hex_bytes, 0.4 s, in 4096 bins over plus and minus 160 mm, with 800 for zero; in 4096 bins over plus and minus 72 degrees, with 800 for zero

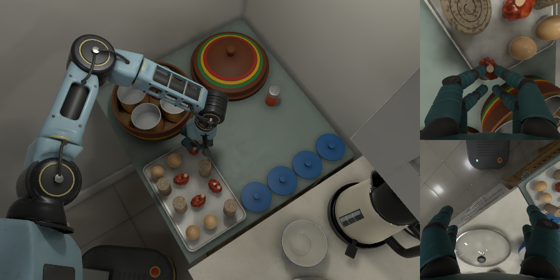R -41 799 -73, 0 100 0, 8 0 100, 112, tips 19 -66 131, 19 66 131, -19 66 131, -19 -66 131. L -48 994 403, -26 96 -3, -96 -26 -11, 8, tips 18 12 132, 19 -12 132, -19 -11 131, -19 11 131. Base. Camera 1898, 0 93 38, 100 0 0

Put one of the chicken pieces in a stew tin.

800800800800800800000800800800800800800800800800800800800800825771800800800FFF8007D07DD8008757C480086C7CB8007A17CB800800800
